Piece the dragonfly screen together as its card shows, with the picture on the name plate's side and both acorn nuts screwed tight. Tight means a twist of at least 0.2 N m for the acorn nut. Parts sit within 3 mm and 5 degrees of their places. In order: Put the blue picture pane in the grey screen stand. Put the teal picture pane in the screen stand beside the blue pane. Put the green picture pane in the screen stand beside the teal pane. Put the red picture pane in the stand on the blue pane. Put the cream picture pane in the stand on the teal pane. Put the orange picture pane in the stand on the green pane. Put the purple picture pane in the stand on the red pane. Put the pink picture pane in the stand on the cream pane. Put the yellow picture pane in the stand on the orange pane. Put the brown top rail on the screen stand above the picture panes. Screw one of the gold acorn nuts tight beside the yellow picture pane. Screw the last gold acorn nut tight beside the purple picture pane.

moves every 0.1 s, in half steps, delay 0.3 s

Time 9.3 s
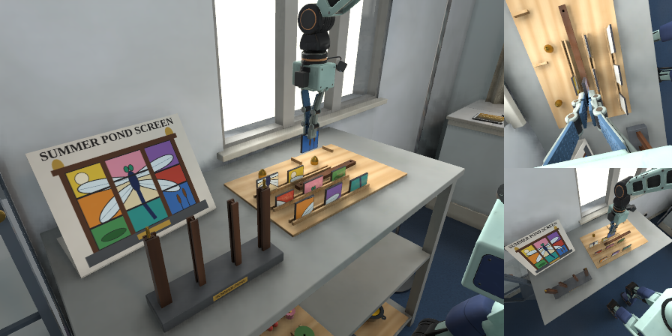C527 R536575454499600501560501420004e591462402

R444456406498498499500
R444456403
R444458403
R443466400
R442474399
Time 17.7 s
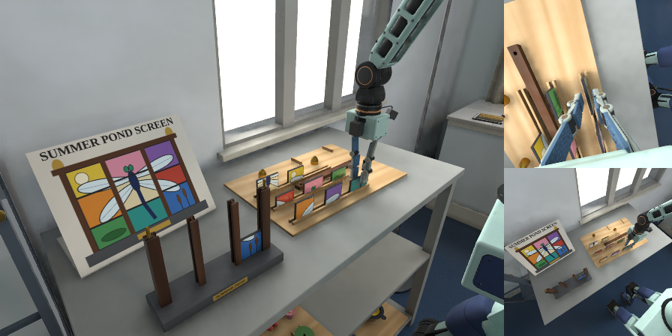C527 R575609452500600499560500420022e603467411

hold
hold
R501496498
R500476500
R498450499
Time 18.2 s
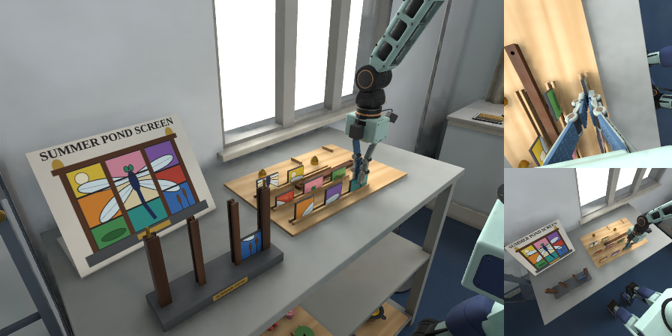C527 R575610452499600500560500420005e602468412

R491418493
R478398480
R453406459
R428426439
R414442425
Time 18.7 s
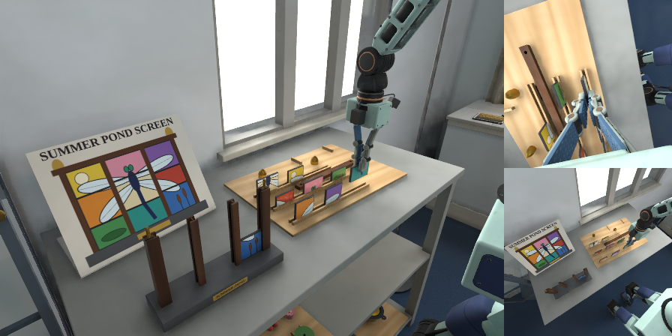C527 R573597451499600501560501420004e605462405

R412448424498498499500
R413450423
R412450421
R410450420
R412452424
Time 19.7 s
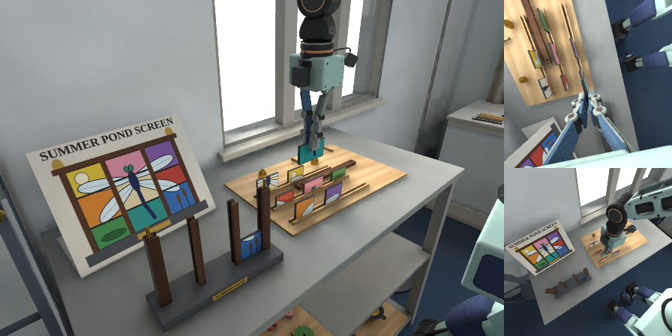C527 R529565412500600501560500420004e594447376

R407490418
R405498417
R405504417500498500500
R408506419
R415506424
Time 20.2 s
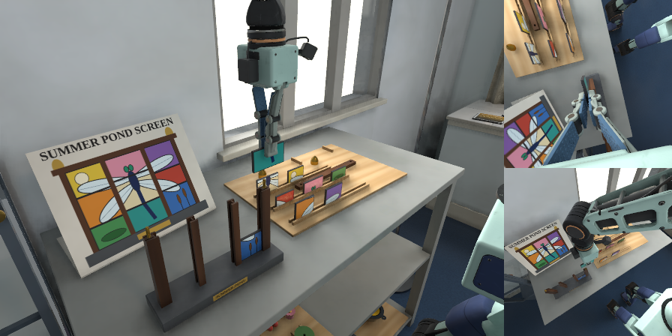C527 R504558389500600500561500421004e583450374

R436504443
R457504461
R476502482
hold
hold
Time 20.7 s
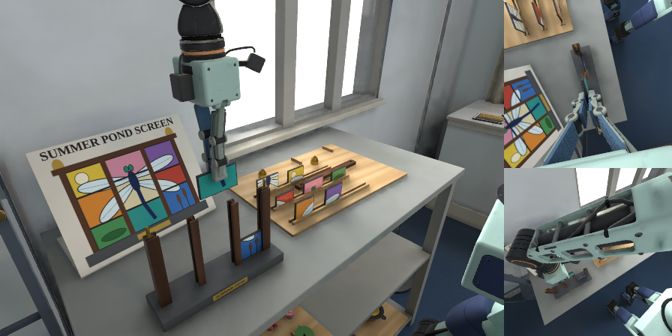C527 R483559370501600500562500421004e565458373

hold
R502516501e497506510
R502532501
R500536500
R500528500
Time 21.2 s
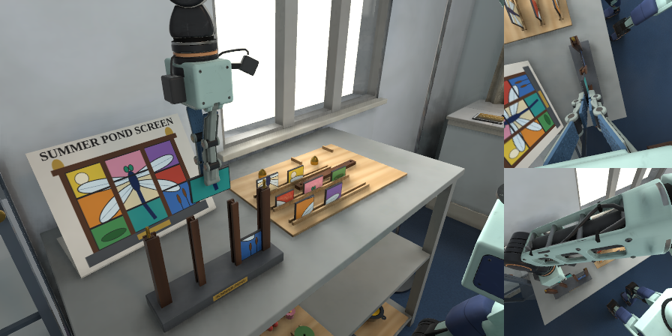C527 R481560368500600500562500421004e563460372

R500526500
R500532500
R500550500
R501568498
R501580498
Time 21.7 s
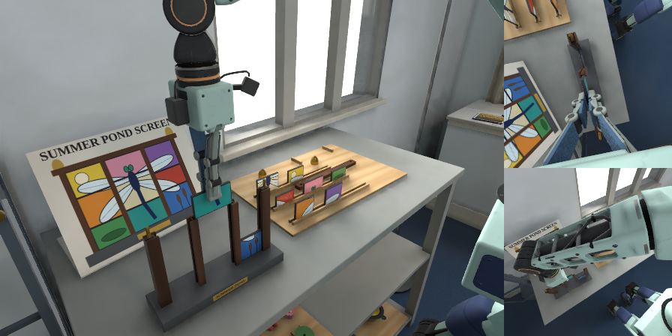C527 R481569368500600500562500421004e560462374

R501582498
R501584498
R503582500
R503574500
R502564497
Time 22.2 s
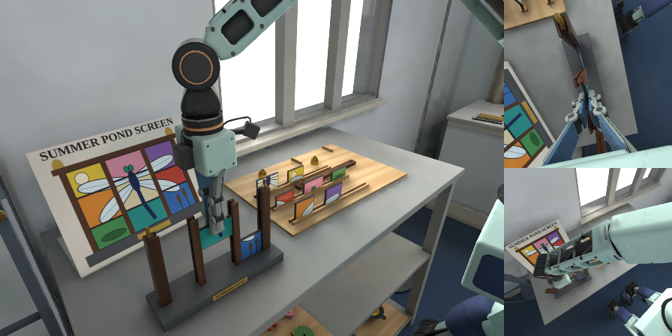C527 R481588368500600500561500421004e554468376

R502544497
R502526497
R504512498
hold
hold
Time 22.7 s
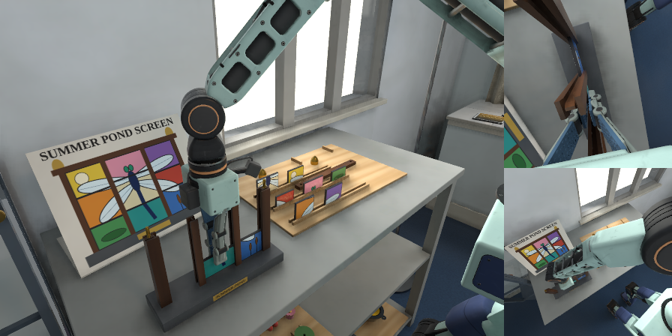C527 R481605368500600500561500421004e546477378

R500500500500500500500
hold
hold
hold
R500500500500500500516
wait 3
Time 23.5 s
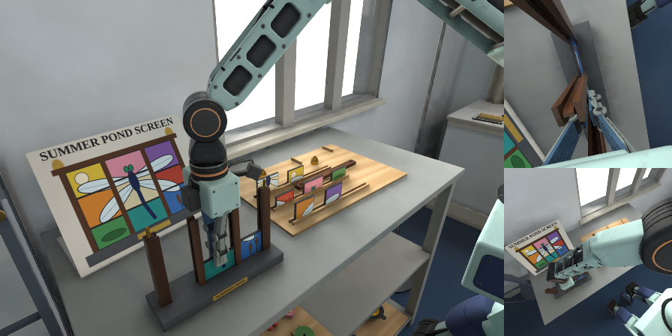C527 R481606369499600500561500421004e546477378

R500490500501500498500
R501468498
R501438498
R500406500
R500382500
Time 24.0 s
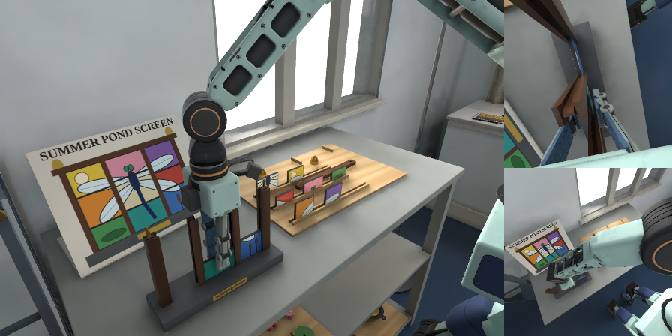C527 R481605369500600500561500421022e546477378

R500372500
R507382511
R527404536
R551440562
R571472585
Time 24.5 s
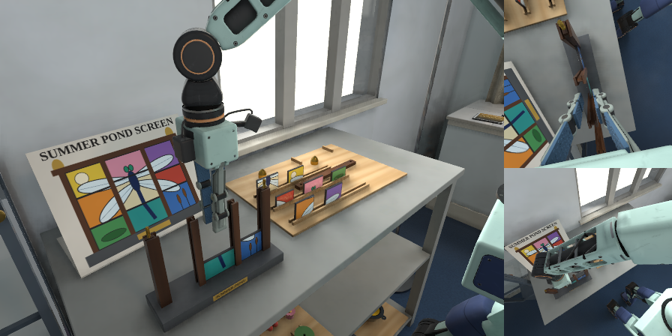C527 R481579368499600501561501421022e557465375

R581496595498502499500
R584508601
R584514601
R582520596
R581530595
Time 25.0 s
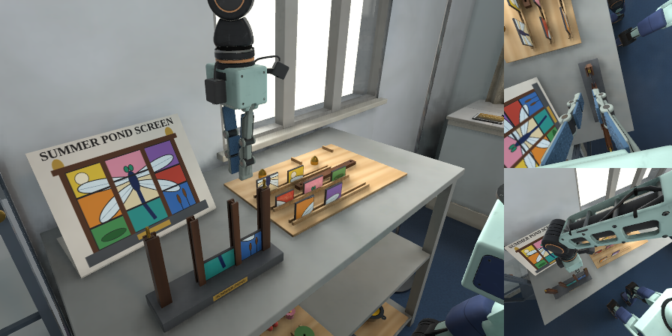C527 R496565386499600500561501421022e574455377

R579538594
R581546595
R579548594
R576548592500502500500
R577550590
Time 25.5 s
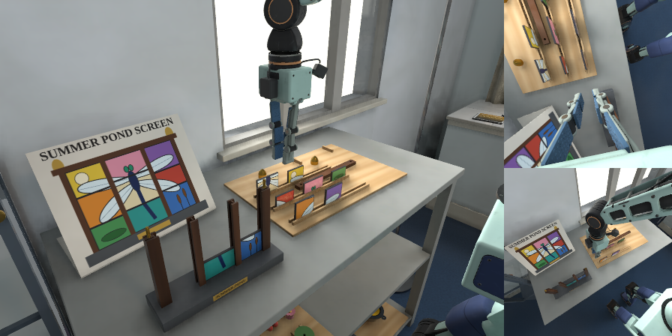C527 R518571412499600500561500421022e585453384

R577550590
R577550590e528530555
R575550589e530534556
R574548588503502500500e530536553
R564542577
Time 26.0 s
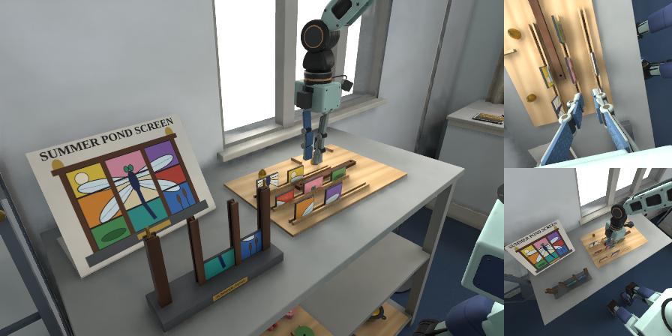C527 R539585438499600499560499420022e592459397

R547532557
R529520535
R513508515
hold
hold
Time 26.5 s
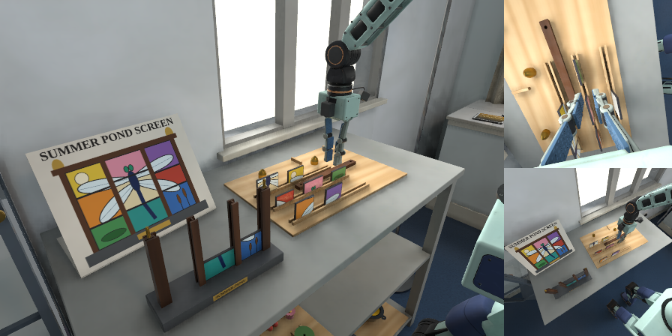C527 R557597459499600499560500420022e599468411

hold
R513510515
R525522532
R525534530
R514542518
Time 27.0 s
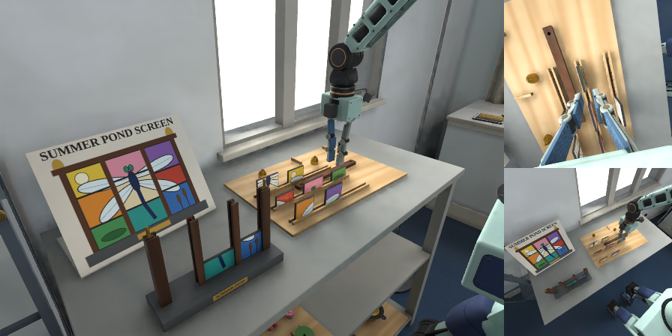C527 R559598461500600500560500420022e600469412

R507542508
R503538502500500500478
R500524500
hold
hold
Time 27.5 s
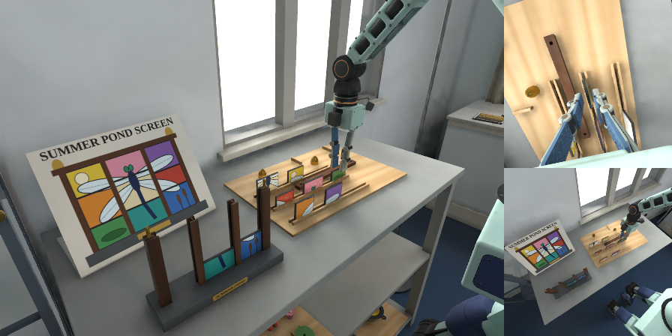C527 R563607467500600500560500420022e601476418

hold
hold
R500496500
R500476500
R498452499
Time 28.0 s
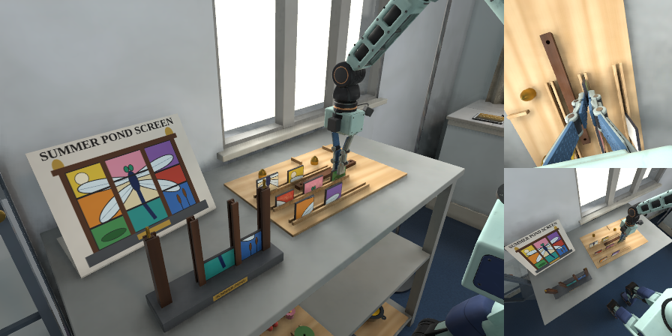C527 R563610467500600500560500420005e600477419

R493422492
R483402482
R462408458
R440426433
R427442421
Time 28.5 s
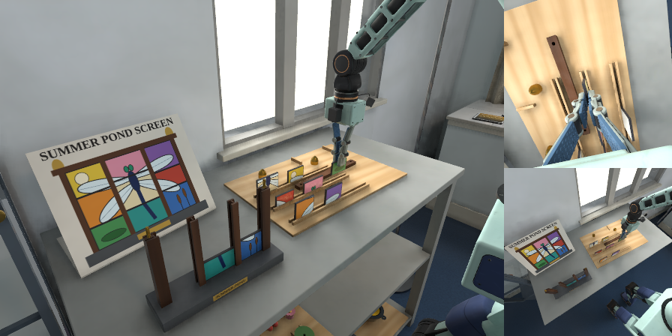C527 R563600467499600500560500420004e602472415

R425448417
R427454415
R423454413
R424454416
R424452418500498500500
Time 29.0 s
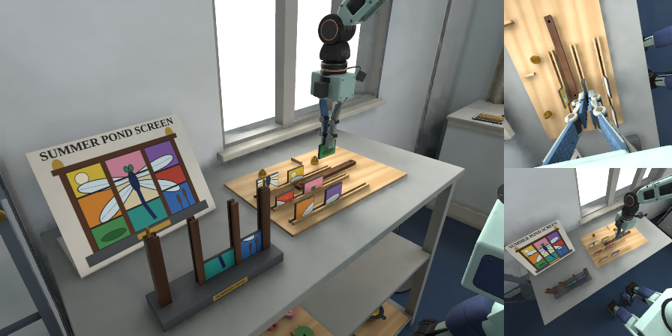C527 R548580449500600501560501420004e597459399

R424452416
R423454413
R422458414
R422464414
R421472413
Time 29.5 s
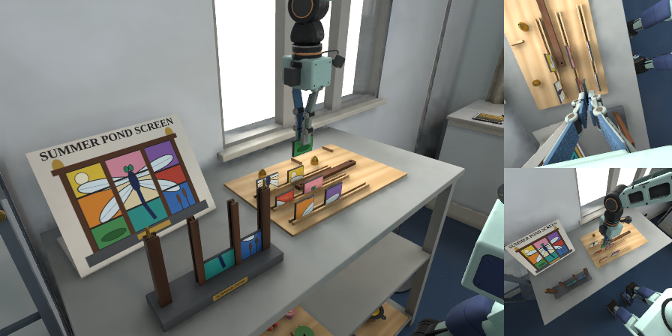C527 R527567426500600501560501420004e591452386

R420482410
R417492408
R417500408499498502500
R419504409
R417504408
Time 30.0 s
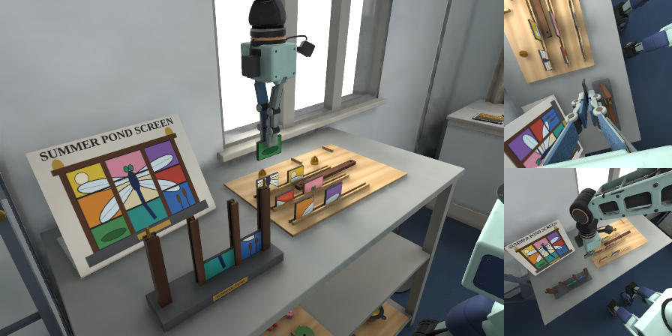C527 R506558402500600501560500420004e582452379

R419504409500500500500
R418504406
R420506410
R427504418499498502500e439542478
R443502436e453534482
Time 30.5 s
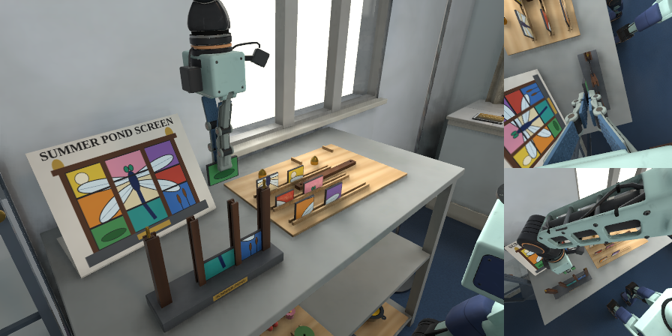C527 R483559376500600500561500421004e565459376

R462502458e471522485
R482502481500500503500e488510493
hold
hold
hold
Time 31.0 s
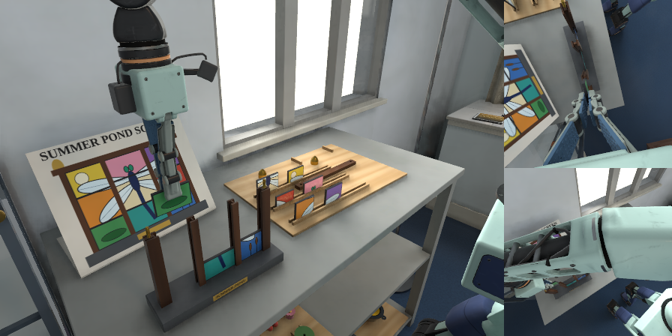C527 R466560357501600500561499421004e550469369

R500516500
R500532500
R500536500
R500528500
R500526500
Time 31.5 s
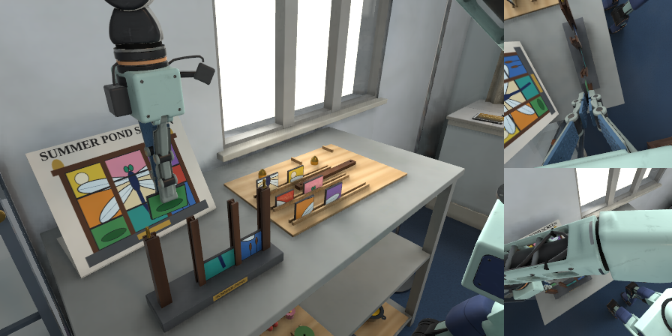C527 R466561356500600500561500421004e550470369

R500532500
R500548500
R502566501
R500578500
R501582498
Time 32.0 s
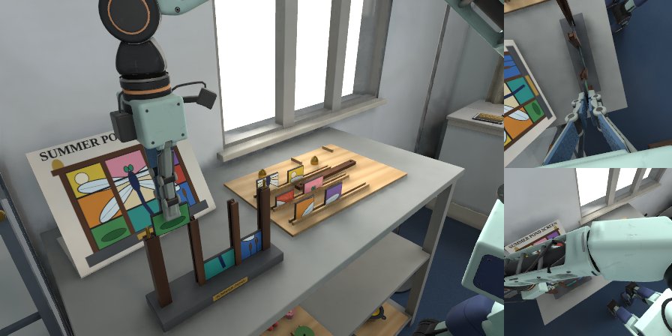C527 R465570356500600500561500421004e547472370

R501584498
R503584500
R501574498
R501564498
R501544498
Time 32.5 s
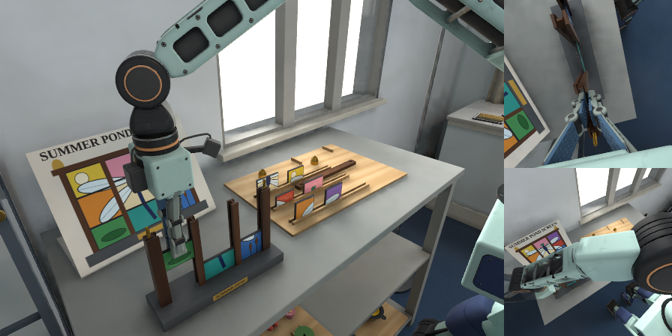C527 R465591356500600500561500421004e541480371

R501524498
R501510498
hold
hold
R501500498498500499516
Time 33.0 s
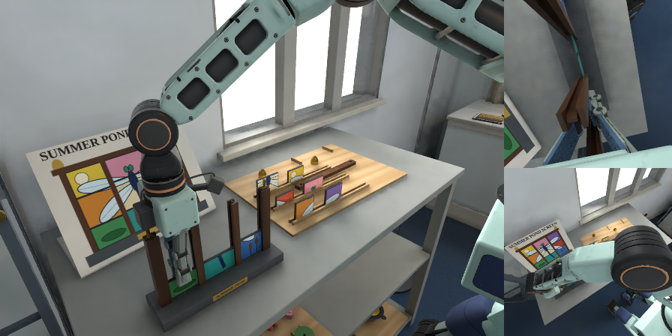C527 R465605357500600500561500421004e537487371

hold
hold
hold
R500488500
R500466500
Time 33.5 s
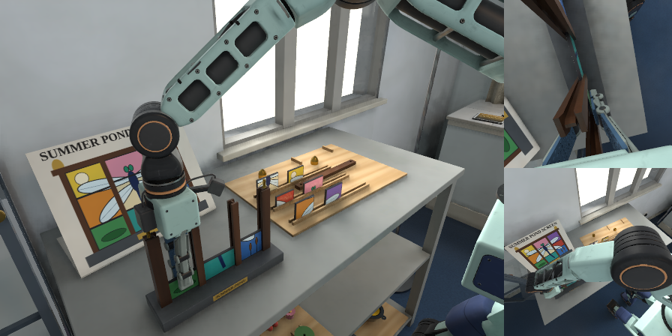C527 R466606356500600499561499421018e537487372

R499436502
R499408502
R499390502
R500384500
R504386508501500498500
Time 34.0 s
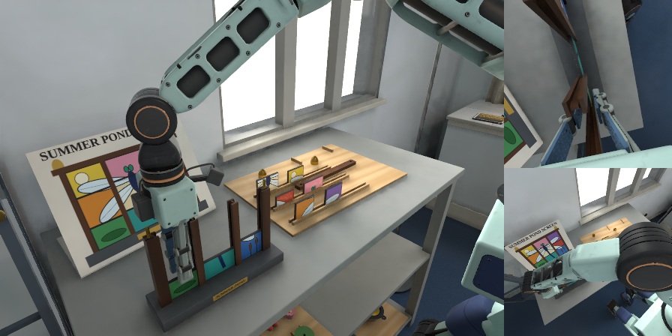C527 R466599356500600499561500421022e539483372

R517400523
R534428551
R553466579
R565494596e558468545
R570500599498502499500
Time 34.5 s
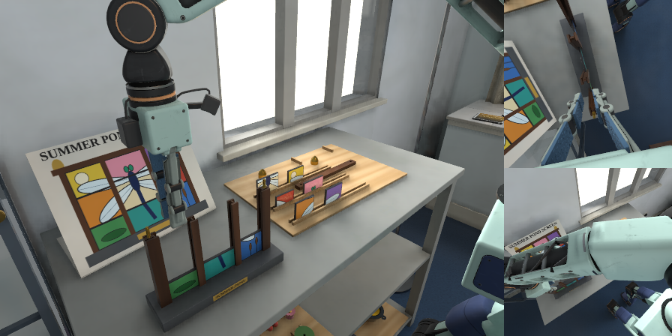C527 R467569359500600500561500421022e549470370

R570500602
R568500601
R567508597
R567516597
R566532594
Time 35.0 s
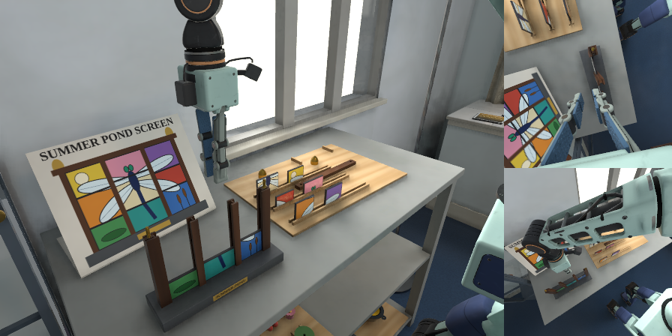C527 R484564383500600500561500421022e565461380

R561548588500502500500
R556566581
R551582575
R545590563
R540590553
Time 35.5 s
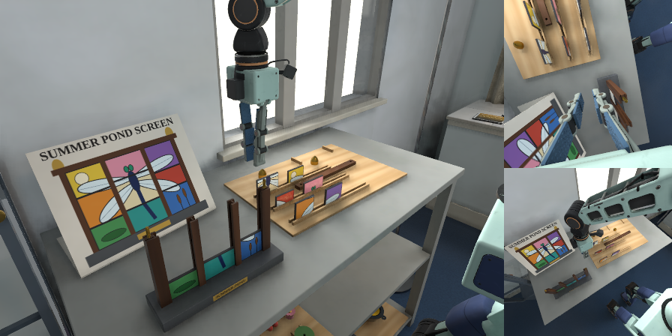C527 R501571409500600499560500420022e576459389

R533576546
R521554532
R512532520503502500500
hold
R500502500
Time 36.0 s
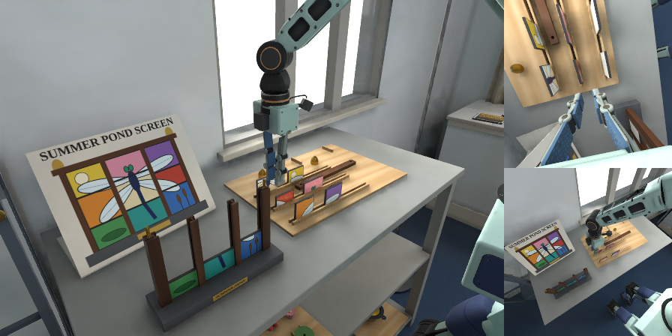C527 R513594426500600499560499420022e575468401

hold
hold
R509506512
R518514522
R524524528
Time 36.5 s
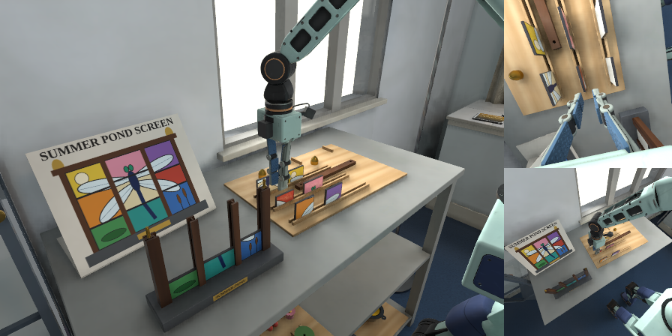C527 R514598428500600500559500420022e574470403

R520530523
R512534514
R505538506
R499534502
R500528500500500500478
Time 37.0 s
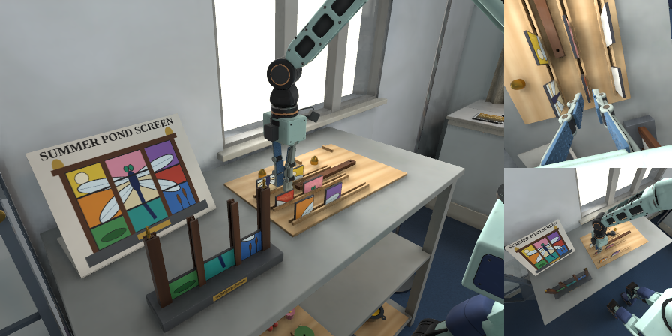C527 R519603434500600500559500420022e576472406

R502516501
R500506500
hold
hold
hold
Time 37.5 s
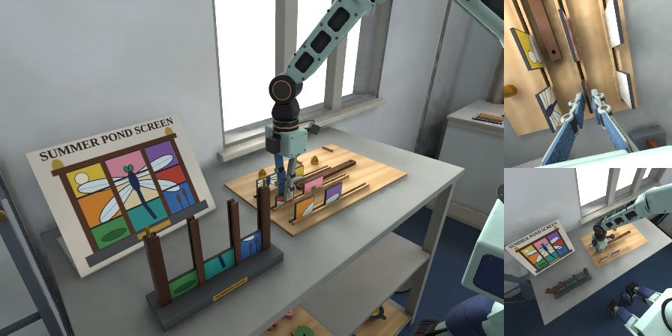C527 R519611434500600500559500420011e573477409

R500496500
R500476500
R500450500
R499418494
R493396487
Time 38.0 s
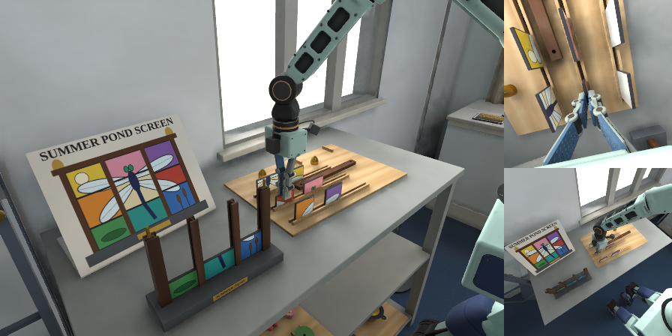C527 R519610434500600500559500420005e573477409

R486390469
R478390450
R473396436498498499500
R470402428
R463414421
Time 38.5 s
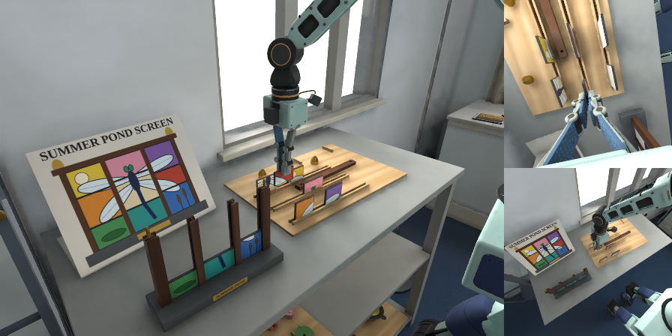C527 R518588431500600500559501420004e580465400

R459424410e506476454
R456448397500498500500
R455472394
R452490392
R456502400
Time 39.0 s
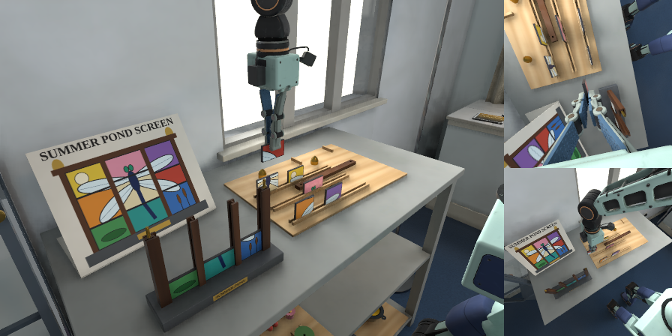C527 R509563410500600500560500420004e583454385

R466506420497498500500
R476504446
R490502474
hold
R500500500
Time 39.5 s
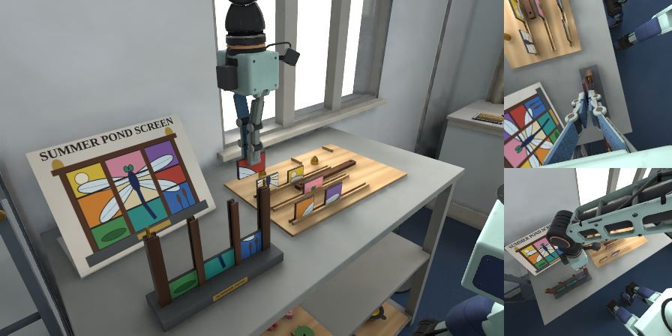C527 R498560384500600501561500421004e577453377

hold
R499502502
R499516502
R500530500
R500532500
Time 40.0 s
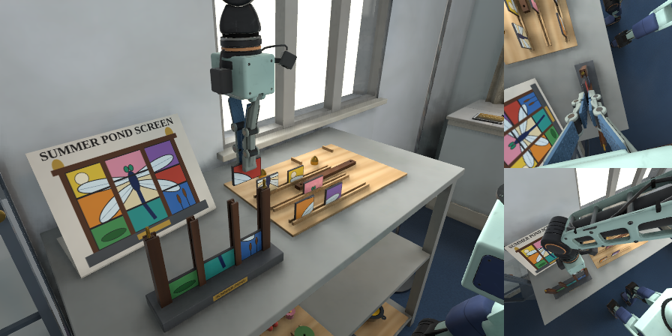C527 R496560380500600500561500421004e576454376

R500526500
R500524500
R500528500
R500540500
R501554498
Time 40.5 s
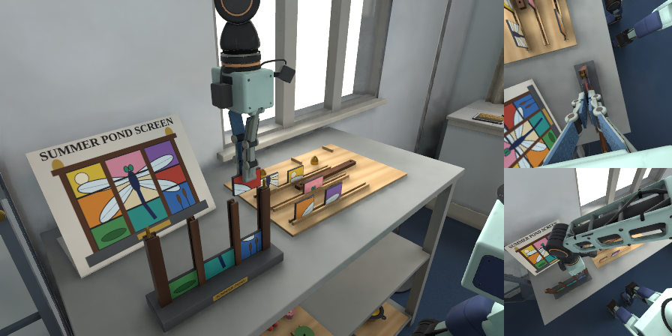C527 R496566380500600500561500421004e574455378

R501568498
R500574500
R500568500
R501558498
R501538498
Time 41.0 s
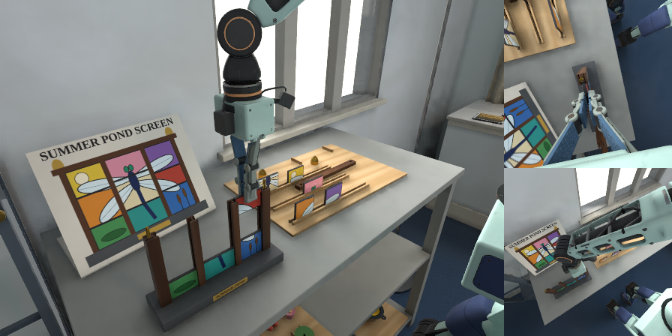C527 R496579380500600500561500421004e568460381

R501522498
R501510498
hold
hold
hold
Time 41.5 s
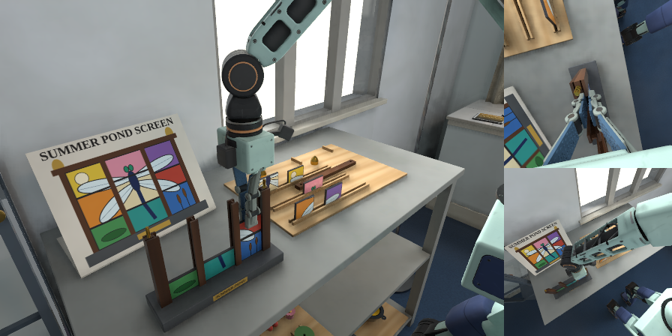C527 R496592380499600500561500421004e562465383

R500500500500500500516
hold
hold
hold
hold
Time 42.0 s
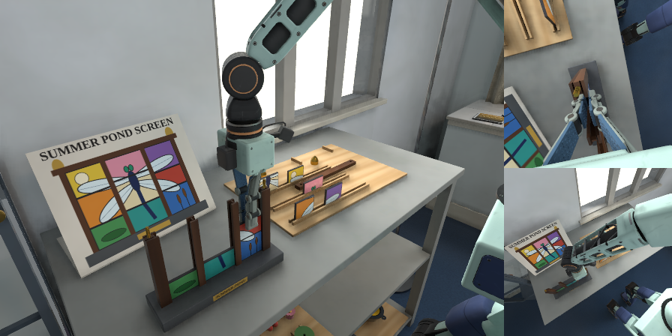C527 R496593380500600500561500421009e562465383

hold
R500488500
R500466500
R500436500
R500408500
R500396510
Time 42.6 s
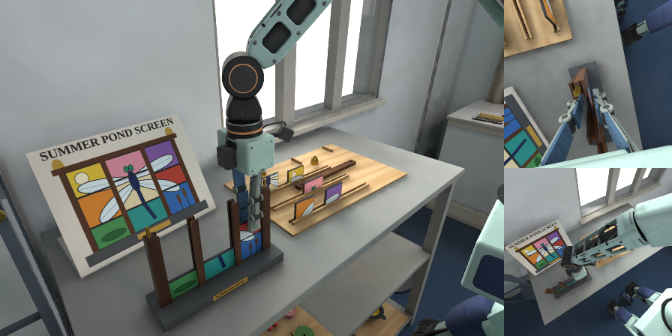C527 R496592380500600500561500421022e562465383

R502402530
R506432561
R511468594
R512506615498502499500e505520552
R514530619e499530560
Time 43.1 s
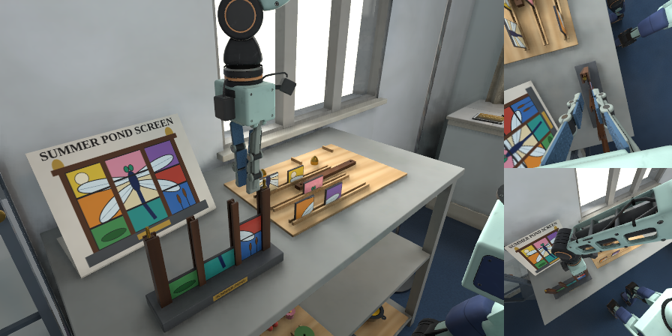C527 R497569383499600500561501421022e573456379

R513546611e493536558
R513558601
R511572600503502500500
R510580591
R511582584
